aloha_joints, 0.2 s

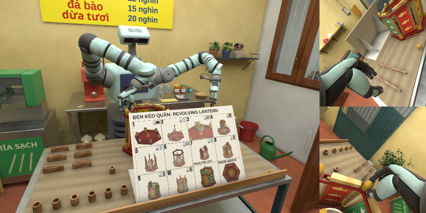R joints 129 40 -113 99 -115 122 -62, 456 -147 207, 11 -7 -99, 0 -100 7, 0, tips 11 30 103, 19 47 105, 6 38 53. L joints 25 115 -21 117 131 -50 4, 408 367 193, 0 0 -100, -87 50 0, 29, tips 12 -19 104, 17 -60 106, 3 -60 105. Torso joints 301. Base. Camera 1237 -321 510, -87 38 -33, 39 92 3
[0.441, 2.007, -0.371, 2.050, 2.281, -0.872, 0.076, 0.36, 0.012, -0.019, 0.104, 0.017, -0.060, 0.106, 0.003, -0.060, 0.105, 2.251, 0.698, -1.977, 1.724, -2.001, 2.134, -1.080, 0.00, 0.011, 0.030, 0.103, 0.019, 0.047, 0.105, 0.006, 0.038, 0.053, 0.301, 0.000, 0.000, 0.000]

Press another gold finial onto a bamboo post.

[0.440, 1.994, -0.363, 2.045, 2.274, -0.885, 0.086, 0.36, 0.012, -0.018, 0.104, 0.017, -0.060, 0.106, 0.003, -0.060, 0.105, 2.243, 0.692, -1.979, 1.717, -2.003, 2.130, -1.080, 0.00, 0.019, 0.045, 0.097, 0.017, 0.030, 0.097, 0.006, 0.037, 0.054, 0.300, 0.000, 0.000, 0.000]
